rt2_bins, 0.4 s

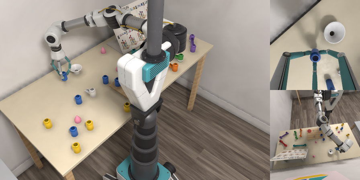R 662 17 821, 0 0 -100, -92 -38 0, 30, tips 0 -21 198, 20 11 199, -19 10 198. Base. Camera -449 583 1873, 47 -52 -71, -74 -67 0

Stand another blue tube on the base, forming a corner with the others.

0 88 70 150 128 128 128 232 128 128 128 128 128 128 129 128 128 128 128 128
